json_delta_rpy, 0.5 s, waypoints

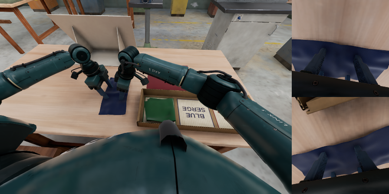R 438 187 20, -2 26 -97, -100 -5 0, 61. L 433 265 19, 1 -25 -97, 100 4 0, 62. Base. Head 10 52. Camera 103 13 442, 61 11 -79, 17 -98 0

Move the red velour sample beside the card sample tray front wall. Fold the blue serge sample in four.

{"right": {"position": {"x": 3.9, "y": -3.9, "z": 0.2}, "rotation": {"roll": -0.5, "pitch": 0.0, "yaw": 6.2}}, "left": {"position": {"x": -5.7, "y": -0.7, "z": 0.3}, "rotation": {"roll": -0.3, "pitch": 0.4, "yaw": 6.5}}, "base": {"forward": 0.0, "left": 0.1, "turn_left": 0.0}, "head": {"pan": -0.1, "tilt": 0.0}}
